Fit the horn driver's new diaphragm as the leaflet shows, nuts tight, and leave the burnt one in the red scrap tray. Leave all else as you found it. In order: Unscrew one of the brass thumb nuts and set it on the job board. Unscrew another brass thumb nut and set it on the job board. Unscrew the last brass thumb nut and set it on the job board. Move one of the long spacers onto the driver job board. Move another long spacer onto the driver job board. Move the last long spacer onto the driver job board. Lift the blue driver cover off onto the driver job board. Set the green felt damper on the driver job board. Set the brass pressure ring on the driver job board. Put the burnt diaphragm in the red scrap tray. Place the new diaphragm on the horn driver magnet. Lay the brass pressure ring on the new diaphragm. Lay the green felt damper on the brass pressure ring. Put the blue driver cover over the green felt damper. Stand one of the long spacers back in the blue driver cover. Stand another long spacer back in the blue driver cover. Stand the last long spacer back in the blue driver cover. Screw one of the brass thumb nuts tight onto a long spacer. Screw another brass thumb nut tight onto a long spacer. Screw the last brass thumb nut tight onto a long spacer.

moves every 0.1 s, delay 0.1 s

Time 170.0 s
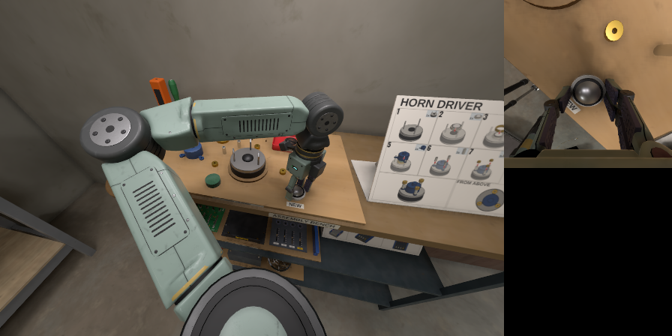C545 R535602329500600500577500564056e447545310

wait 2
R499488500
R498475501
R494464504
R490460508e499490492
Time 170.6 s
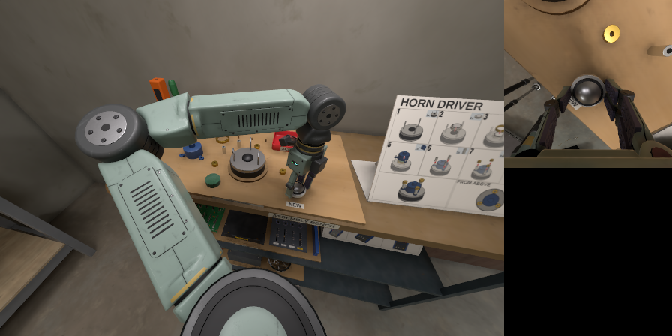C545 R534595329500600500577500564056e446541308

R484463512e497494492
R479468516
R473475521
R466480526
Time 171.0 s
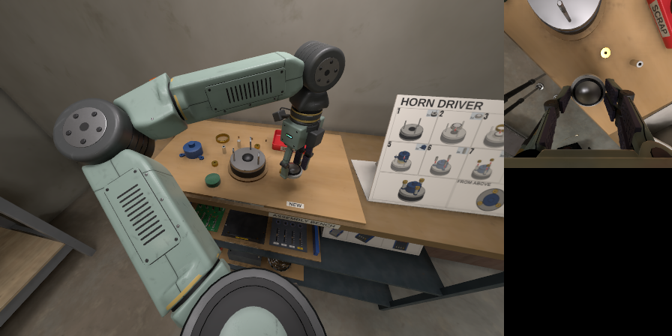C545 R527579335501600500577500564056e444539304

R460487530500500501500
R457493533
R457498533
R459502531
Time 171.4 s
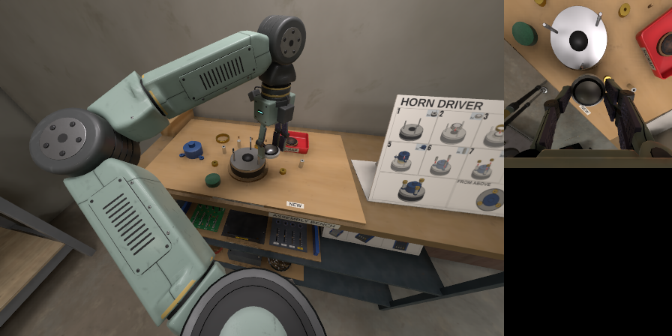C545 R509574348501600499577500564056e438543300

R470508523e492513499
R481516514
R491523507
R498524502e495503496
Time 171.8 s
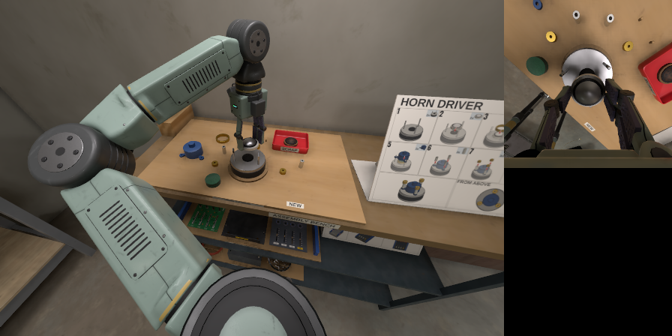C545 R498579357500600500577500564056e435548299

R500522500e497495493
R500516500e497497494
R500509500e498500497
hold
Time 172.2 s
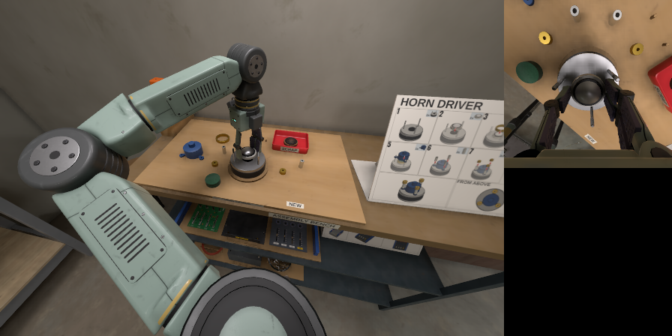C545 R497587357500600500577500564056e434547297

hold
hold
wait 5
R500502500
R500504500
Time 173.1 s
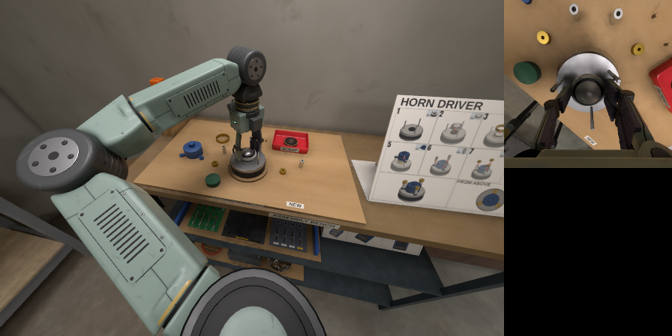C545 R498588357500600500577500564056e434547297

R500505500
R500505500
R500504500
R500504500
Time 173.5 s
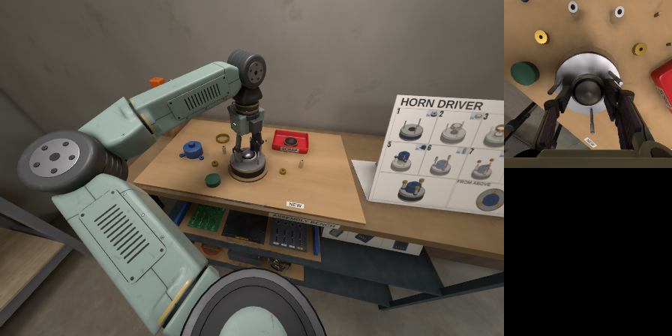C545 R498590357500600500577500564056e433548297

R500504500
hold
hold
hold
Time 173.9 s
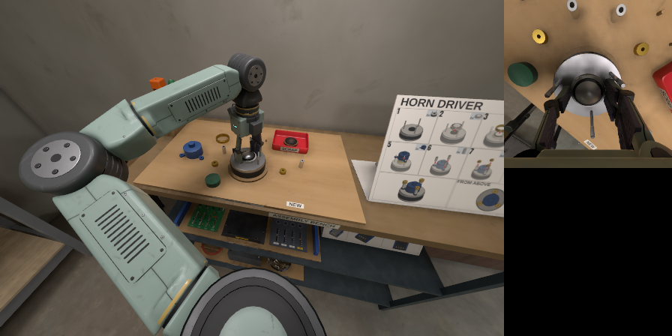C545 R498591357500600500577500564056e433549297

hold
hold
R500500500500500500515
R500500500500500500512
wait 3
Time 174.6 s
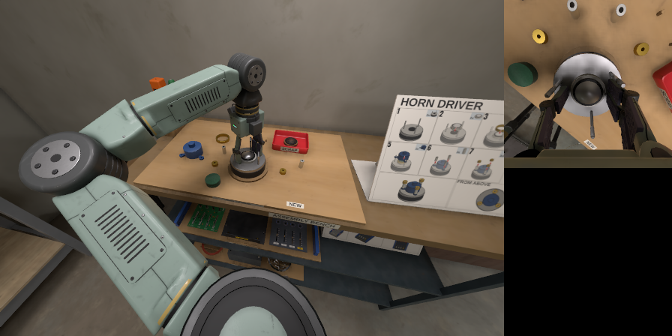C545 R498591357500600500577500564069e433549297

hold
R500494500
R501483500
R501473500
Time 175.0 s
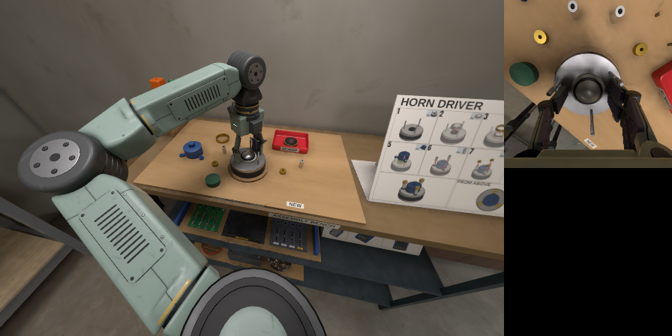C545 R498589357500600500577500564069e433548297

R501467500
R497470505
R490479515
R482489527
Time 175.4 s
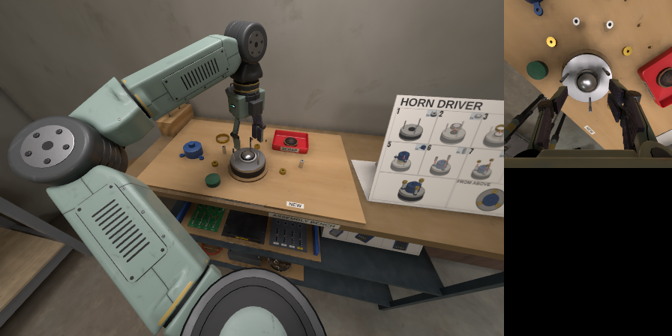C545 R496575360500600500577500564069e437542298

R474496539
R469500546
R468504548
R469508546
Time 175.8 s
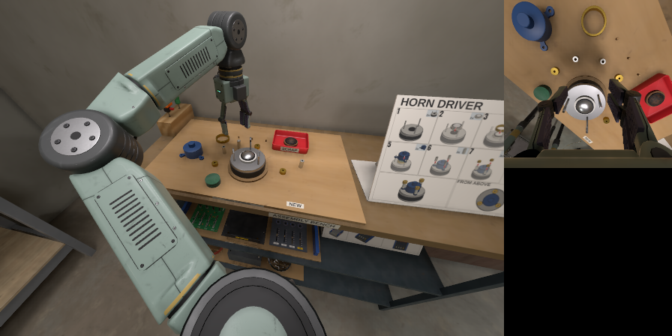C545 R485574376501600499577500564069e440543302

R472513542
R476519537
R481525530
R485529523
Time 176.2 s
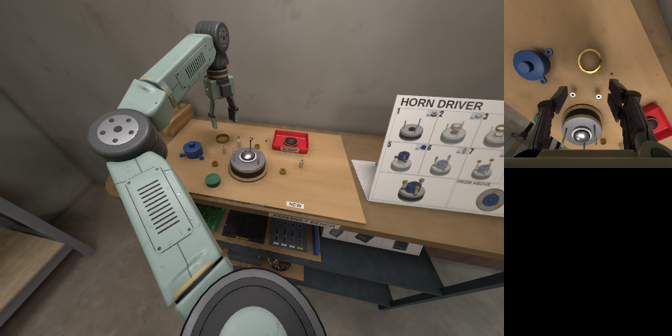C545 R473582395501600499577500564069e448548313

R490533517
R494530510
R497522504
R499513501
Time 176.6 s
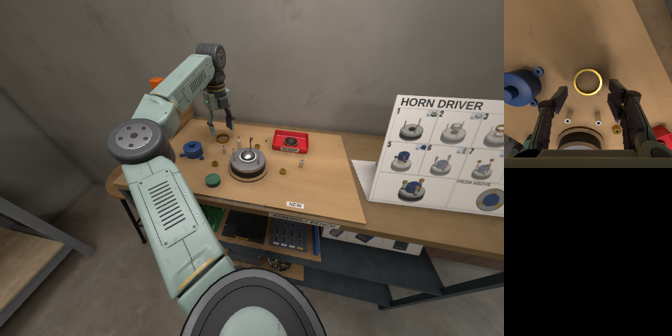C545 R470594399500600499577500564069e448554315

hold
R500501500
hold
R500500500500501500500
hold
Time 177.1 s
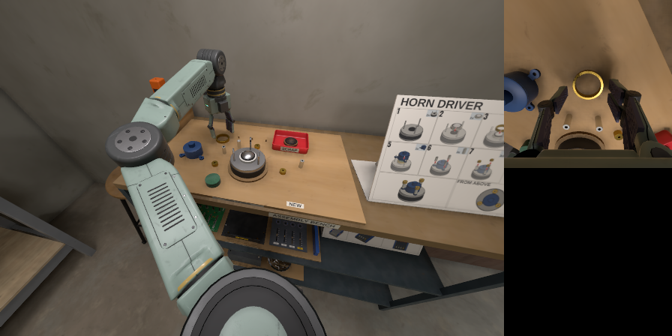C545 R469595400500600500577500564069e447555315

hold
R500508500500499500500
R499516501
R499517501
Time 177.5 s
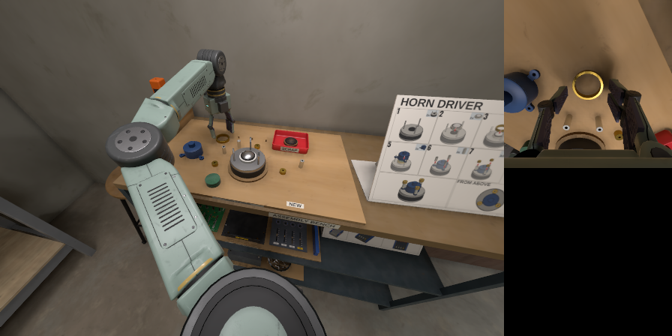C545 R469598400500600500577500564069e446556315

R500510500
R500504499
hold
hold
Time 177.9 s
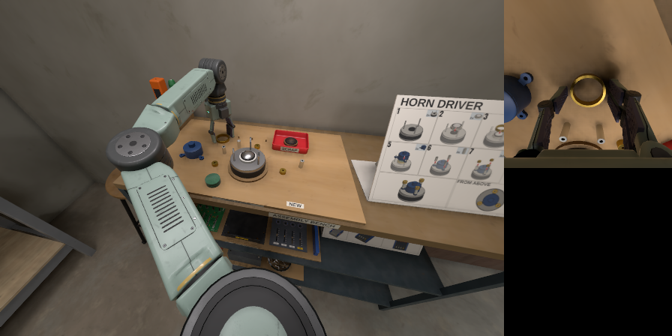C545 R469602400500600500577500564069e446557314

R500500500500500500484
hold
hold
hold
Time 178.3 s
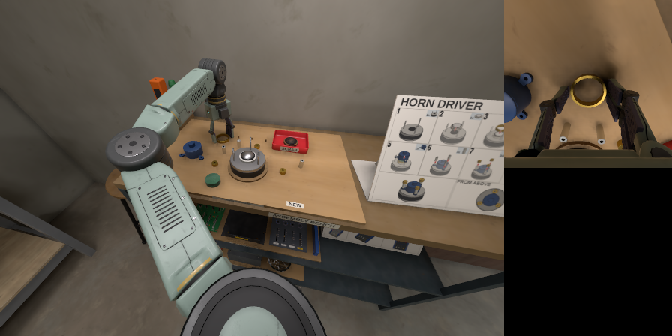C545 R469602400500600500577500564058e446557314

hold
hold
R500500500500500500492
hold
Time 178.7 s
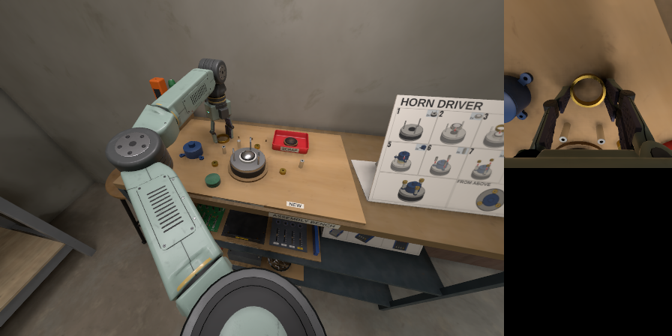C545 R469602400500600500577500564058e445557314

hold
hold
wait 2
R500488500
R501475498
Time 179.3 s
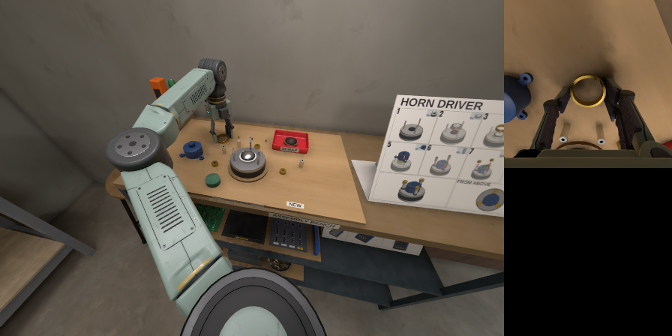C545 R469601400500600500577500564057e446557314

R505463493
R508460489
R512461482e500483493
R515466476
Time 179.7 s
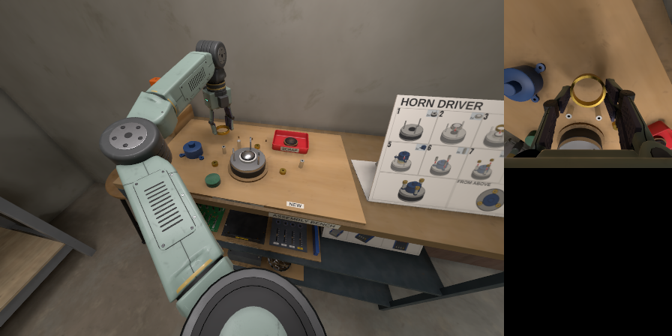C545 R472585396500600500577500564057e447549312

R519475470
R524479464
R527486459
R529491455
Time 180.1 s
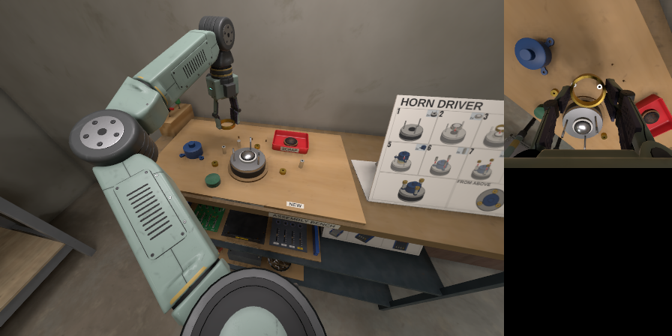C545 R481574382499600501577500564057e442543305

R531497453
R530501454
R523506464
R516512474
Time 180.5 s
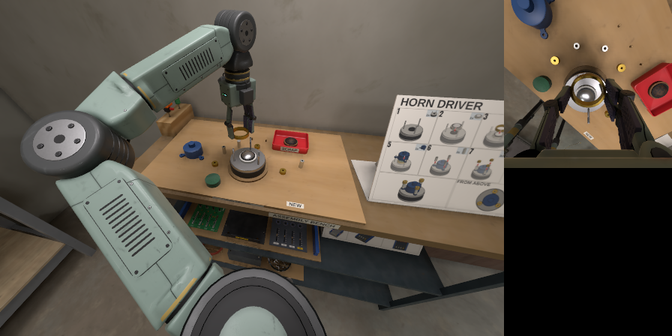C545 R494574363499600501577500564057e437541297

R509520486
R503525496e493515502
R500523500
R500517500
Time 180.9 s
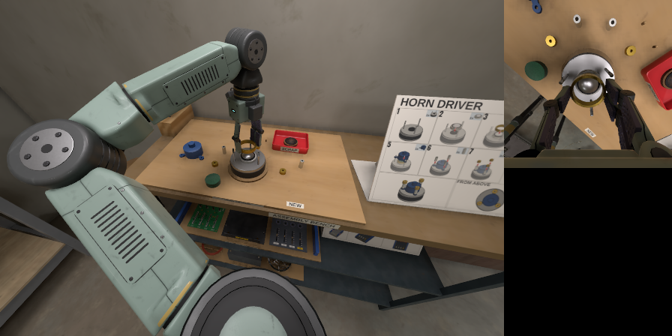C545 R497583357500600500577500564057e434546297

R500509500
hold
hold
hold
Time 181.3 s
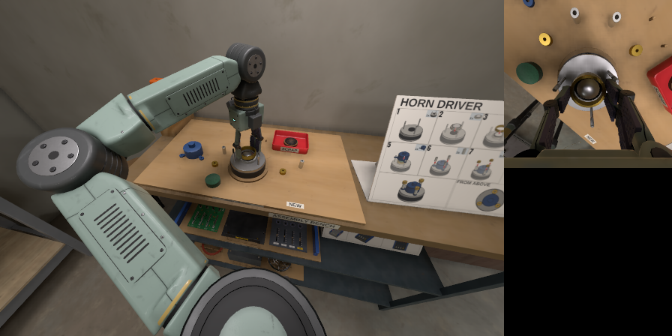C545 R497586358500600500577500564057e434547297

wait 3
R501500500
R501501499
R501502499
R501503499
R500504500
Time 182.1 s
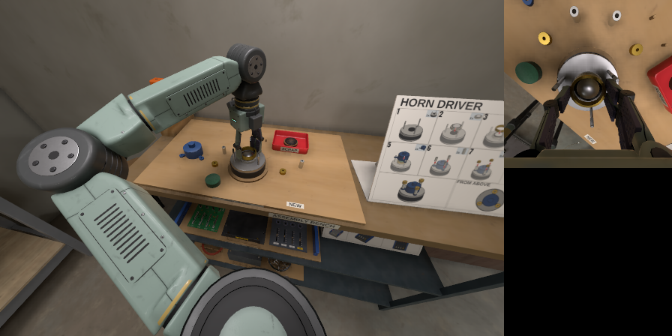C545 R498587357500600500577500564057e434547297

R500505500
R500504500
hold
hold
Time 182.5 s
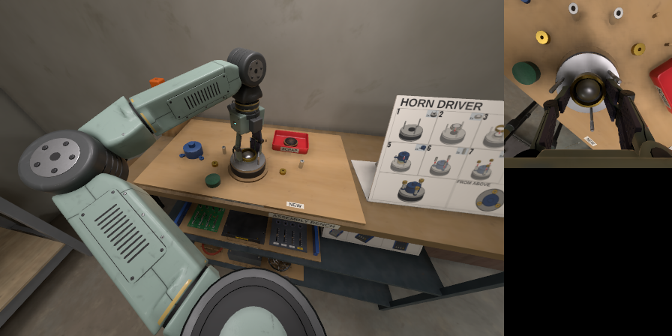C545 R497588357500600500577500564057e433548297

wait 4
R499501500
hold
R499501500500500500514
R500501500500500500511
hold
hold
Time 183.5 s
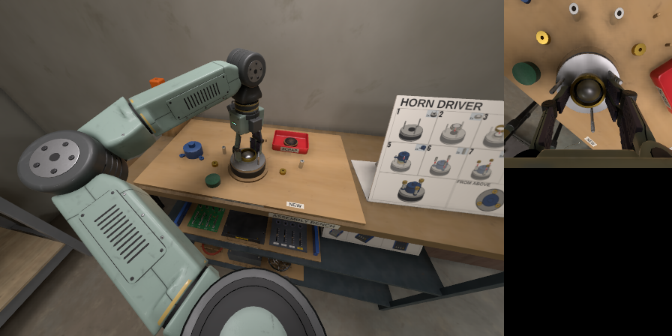C545 R497589357500600500577500564065e433548297

R500498500
R500488500
R500477500
R500473499
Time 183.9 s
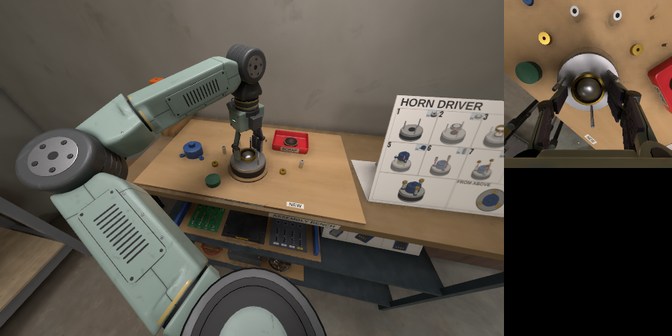C545 R497583357500600500577500564069e434546297

R497475498500500500503
R487481493500500500503
R475488485500500500495
R464494478
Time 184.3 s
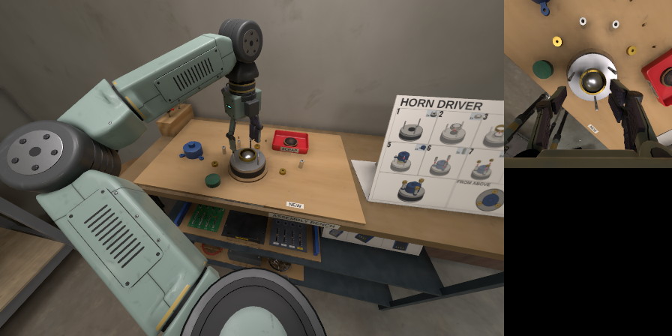C545 R492575354500600500577500564071e432542292

R458498473500500501491
R462502476
R468507480499500500500e485501465
R474517485e488502469
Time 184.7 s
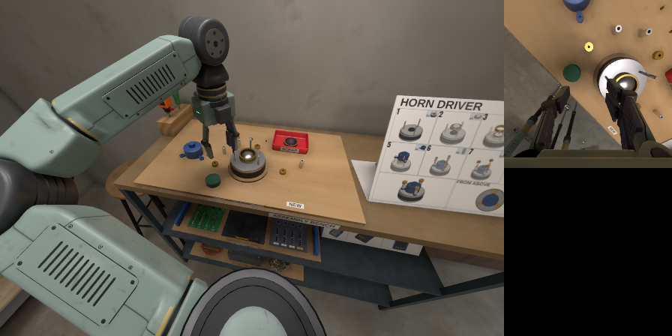C545 R475576343500600501577500564062e423545276

R480526488499500500497
R487534493500501500507
R493535497
R497527498
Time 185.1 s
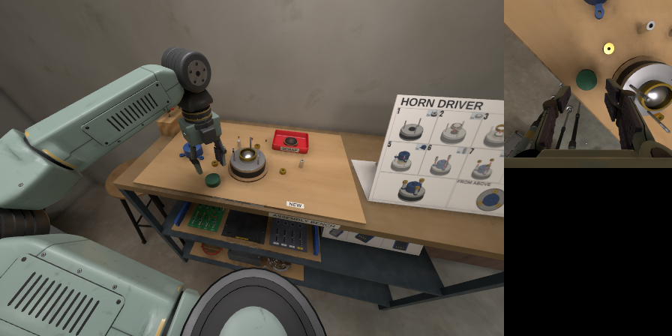C545 R469587340500600501578500563059e419549269

R499518499
R500509500
hold
hold
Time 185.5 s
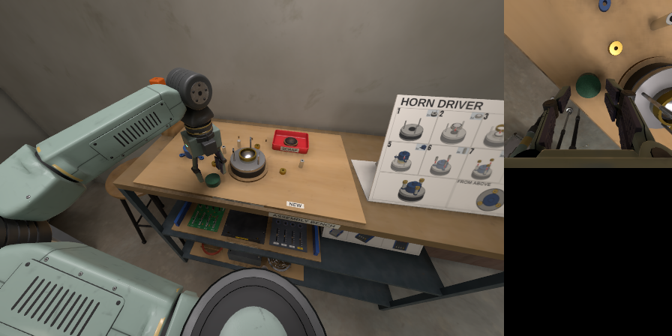C545 R469594340500600501578500563059e418553268

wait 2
R500508500499499500500
R501515501
R501515501
R500509500
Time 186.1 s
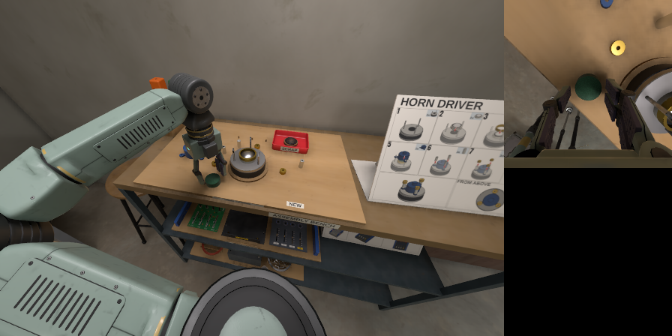C545 R469598340500600500577500564059e417555268

R500504500
hold
hold
R500500500500500500483
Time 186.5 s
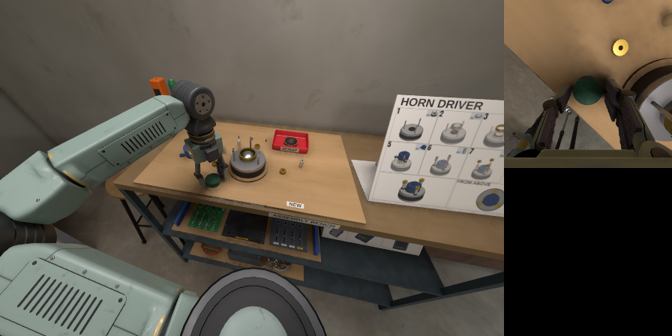C545 R469600340500600500577500564059e417556268

hold
hold
hold
hold
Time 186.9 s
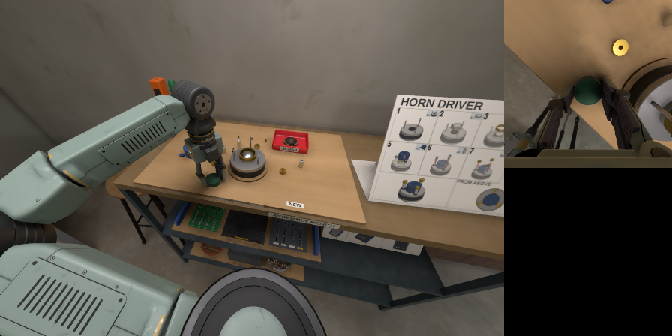C545 R469600340500600500577500564047e417556268

hold
R500500500500500500493
R500500500500500500504
hold
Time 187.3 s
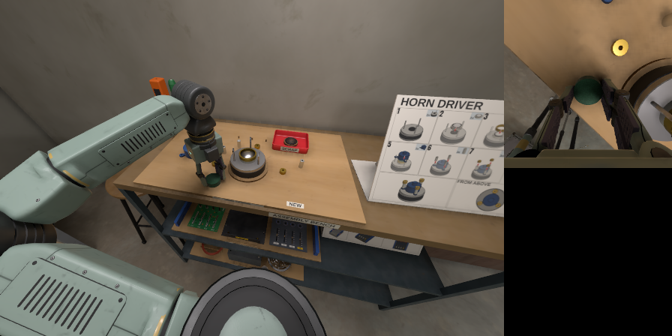C545 R469600340500600500577500564047e417556268

hold
hold
hold
hold
hold
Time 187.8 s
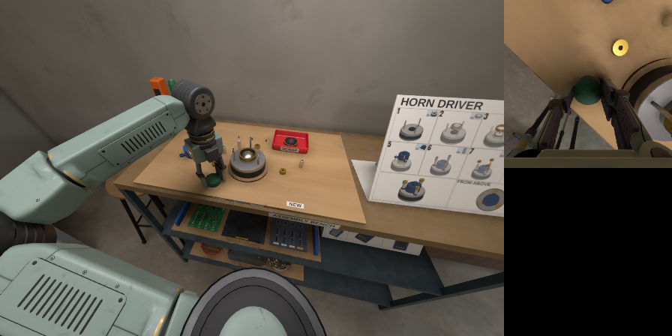C545 R469600340500600500577500564047e417556268

hold
R500487500
R501473500
R503460502
R506453504
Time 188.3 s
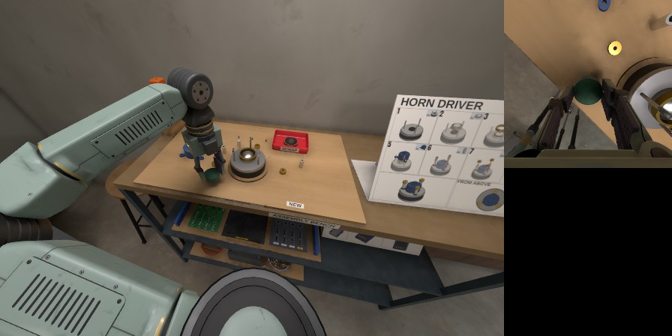C545 R470589340500600500577500564047e419550269

R511454507
R516463509e514480518
R521476513e515485522
R526488517e516488525
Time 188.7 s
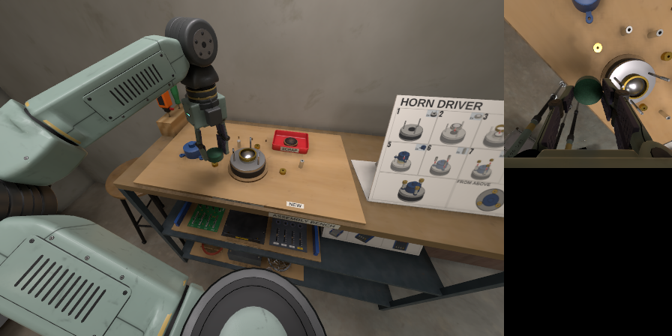C545 R477573344500600500577500564047e425541276

R534496522
R540500525
R539505523
R532509519
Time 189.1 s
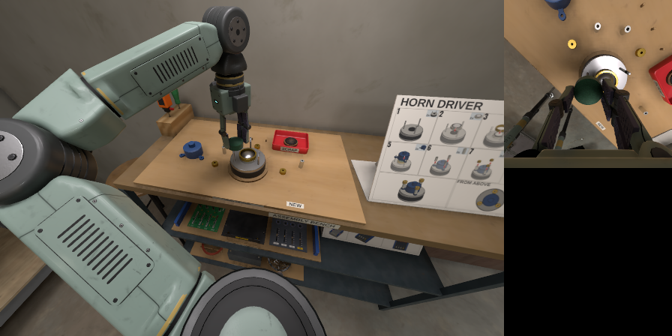C545 R492572354499600499577501564047e435537290

R518514511
R507519505
R501519501
R500517500
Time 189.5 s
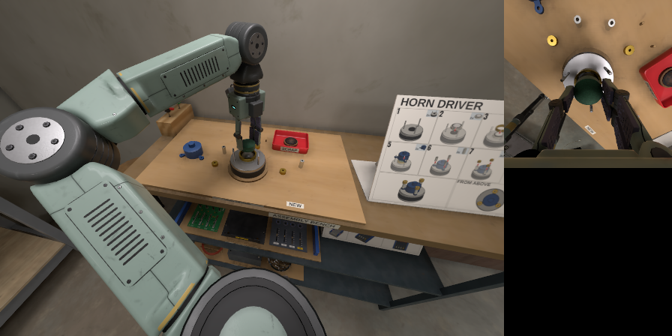C545 R497579357500600500577501564047e437538294

R500510500
hold
hold
hold
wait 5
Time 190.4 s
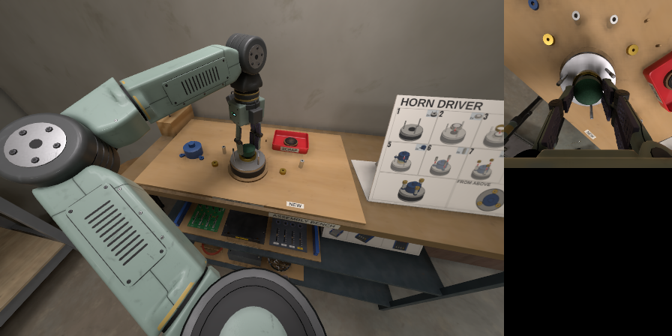C545 R497582357500600500577500564047e436540294

R499501500
R500503500
R500505500
R500505500
R500504500
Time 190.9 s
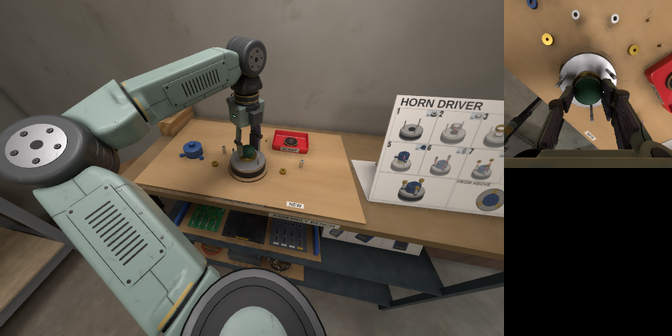C545 R497584357500600500577500564047e435540295

R500504500
R500503500
hold
hold
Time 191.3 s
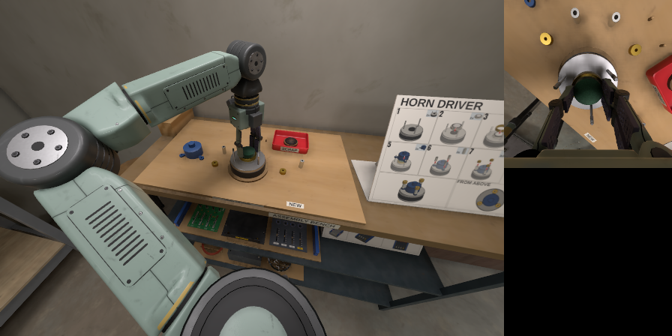C545 R497585357500600500577500564047e435541295

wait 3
R500500500500500500515
R500500500500500500511
hold
hold
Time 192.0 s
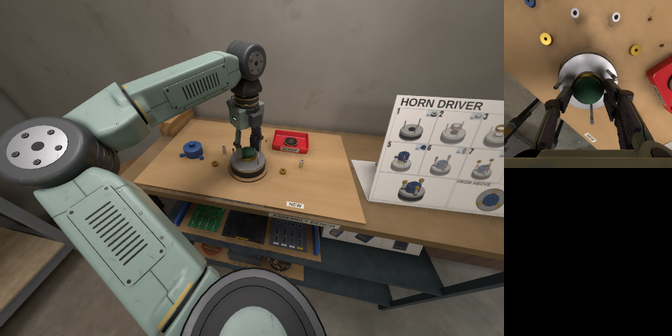C545 R497585357500600500577500564058e435541295

R500494500
R500484500
R498478500
R494478502
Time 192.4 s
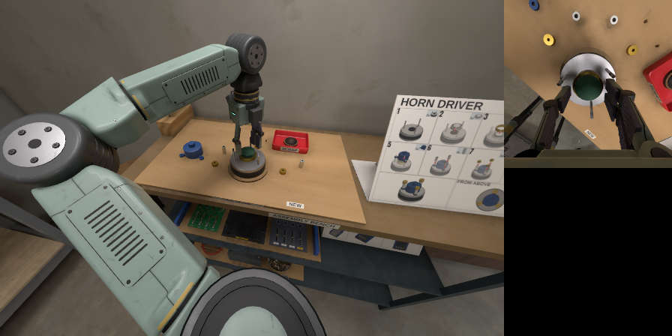C545 R497580357500600500577500564058e436540294

R482483507500499500495
R466490513500497500500
R454496517500496500490e491508494
R448500520500496500500
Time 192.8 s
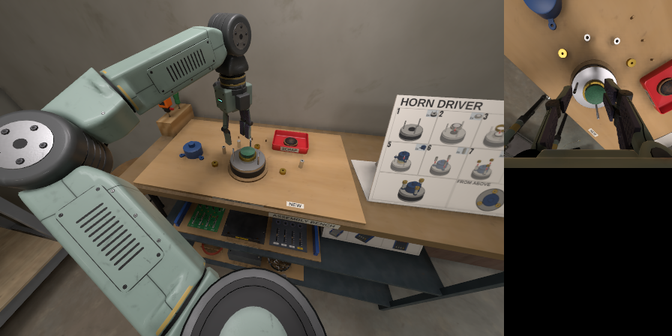C545 R486574361500600500575500566050e435538292

R446502520500496500495
R445504520500495501500
R447507519501495501493
R451510519501495501500
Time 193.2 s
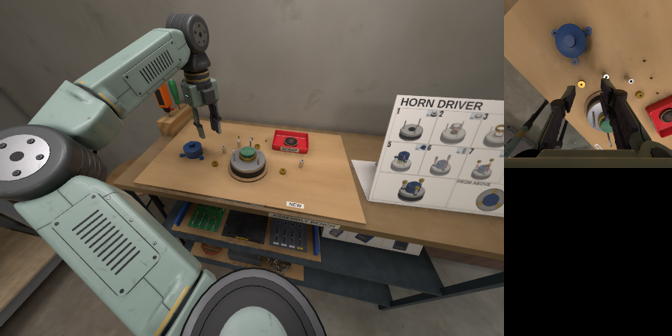C545 R460575371501600500570500572039e431543290

R458513516500496501495
R467518513500497501500
R478520509
R489517503
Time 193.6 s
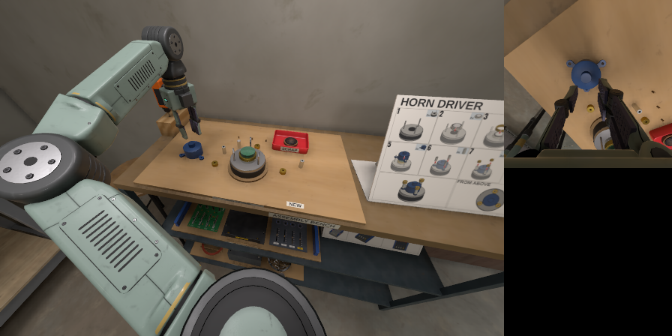C545 R445583376500600499566500575034e430547291

R497510500
R500505500501500500500
hold
hold
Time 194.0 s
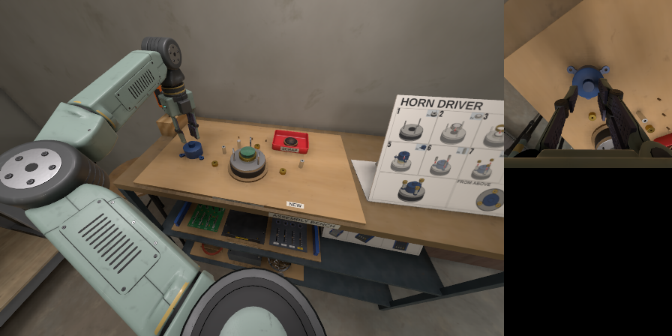C545 R444585377500600500566500575034e429548291

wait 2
R500509500
R501517501
R500517501500499500500
R500511500
